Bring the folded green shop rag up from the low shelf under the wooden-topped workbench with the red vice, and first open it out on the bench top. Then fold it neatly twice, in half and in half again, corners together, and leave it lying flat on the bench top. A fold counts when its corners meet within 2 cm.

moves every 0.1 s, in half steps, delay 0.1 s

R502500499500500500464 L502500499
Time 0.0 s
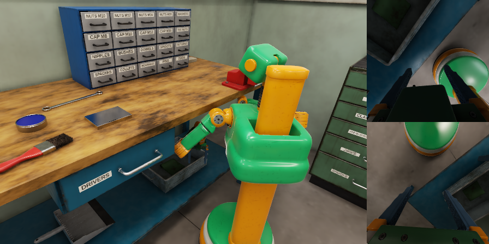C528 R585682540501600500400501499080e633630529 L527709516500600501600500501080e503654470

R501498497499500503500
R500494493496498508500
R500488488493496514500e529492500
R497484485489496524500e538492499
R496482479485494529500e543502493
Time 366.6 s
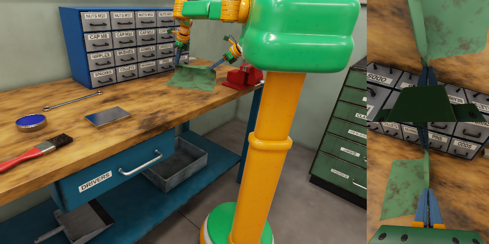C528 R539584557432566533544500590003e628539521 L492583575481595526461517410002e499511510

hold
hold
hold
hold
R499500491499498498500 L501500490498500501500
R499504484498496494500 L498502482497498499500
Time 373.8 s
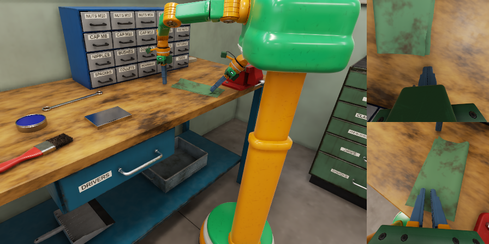C528 R538599516439578512523503597024e625548513 L479598538506600500470502405010e490515495

R510458489501496504500e509488518 L517456503501506504500
R508450495502496506500e511486517 L524448508499508506500
R506456498502496506500 L525452510499508506500
R504466499 L520464508501506504500
R503482498499498503500 L511482502
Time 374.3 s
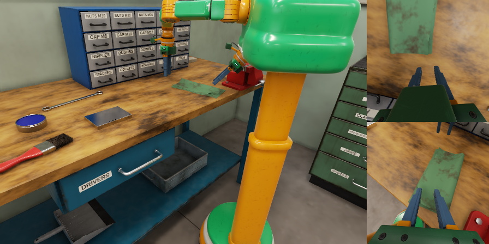C528 R540588514435576512520502598030e628545516 L483586539500600501465501406030e489511491

hold
hold
L503498498
hold
hold
R502500499 L503498498
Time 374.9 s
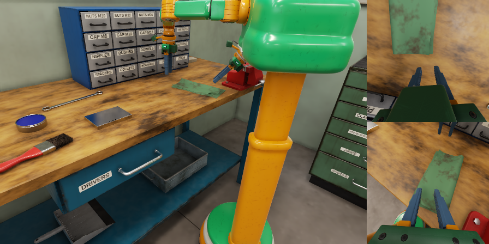C528 R540586514435575511520503598030e629545517 L483585540500600501464501407030e488511491

L503498498
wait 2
R502502496502496499514
R503506491502490499500
R505512485502484499500
R504516481502478499500
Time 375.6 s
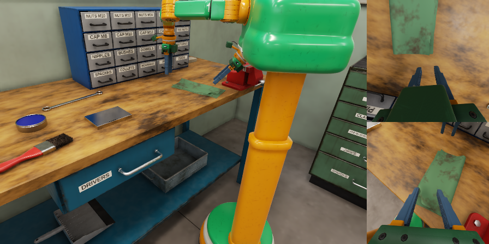C528 R540587513435575508515502599044e629544517 L483585540500600501464501407030e488511491

R503518476503474498500
R505518478503474498500
R502514482502480499500
R504508488502486499500
R503504493
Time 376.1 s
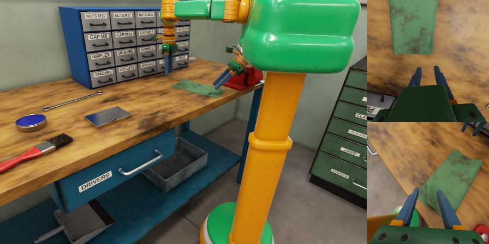C528 R540592509435576497494500600044e629542519 L483585540500600501464501407030e488511491

hold
hold
hold
R500500500497500499494
R497504502
R493508507497498499500
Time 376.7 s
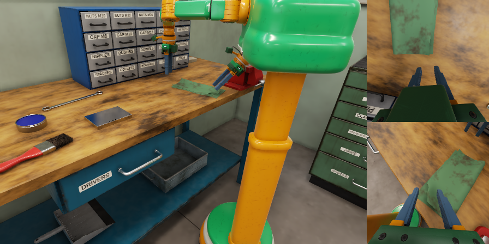C528 R540593508436577495493500600039e629542519 L484585540500600501464501407030e488511491

R490510511
R490512511497500499500
R490514511498500501500
R493514507498500501500
R496514505
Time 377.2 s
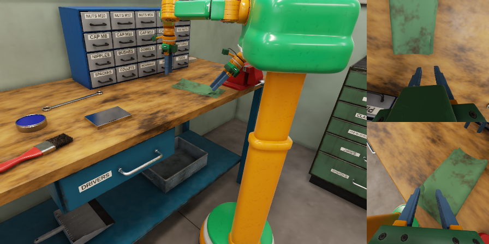C528 R537596512436577493492503600038e625541519 L483585540500600501464501407030e488511491

R500510500
R501506497
hold
hold
hold
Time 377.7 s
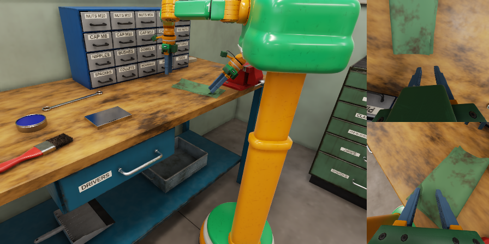C528 R536598512436577492492503600038e624542519 L483585540500600501464501407030e488511491

R502504499
R498510501
R497512499
R499510498503500501500
R503510498
R503506498
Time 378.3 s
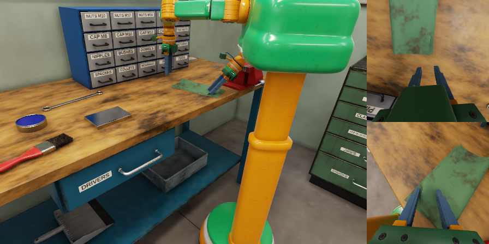C528 R535601513436577493492503600038e623543518 L483585540500600501464501407030e488511491

R504506499
hold
hold
hold
R503504498499500498505
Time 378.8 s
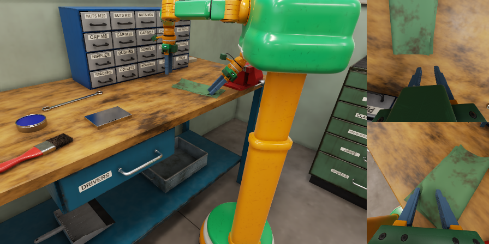C528 R535601513436576493492502600038e623543518 L484585540500600501464501407030e489511491

R503504498501498497500
R504504495502494499505
R506504494500494500500
R504504492499492498506
R506504491501492497500
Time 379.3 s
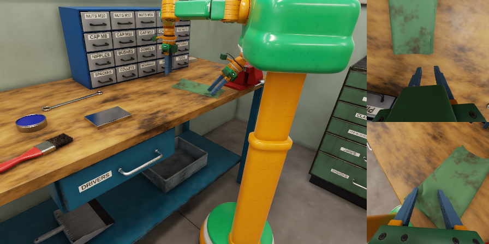C528 R536601512436576491488502599053e624542518 L484585540500600501464501407030e489511491

R506504491500490500505
R506504491500490500500
R504504492499490498504
R506504491499490498500
R506504494499492498500
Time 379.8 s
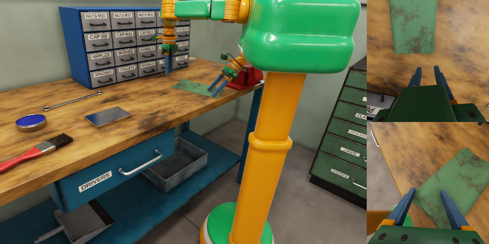C528 R536601511437576485479502598062e623541519 L484585540500600501464501407030e488511491

R506504494499494498500
hold
hold
R504504495501498497500
L503500498500500500510
R504500495 L508498497500496500500
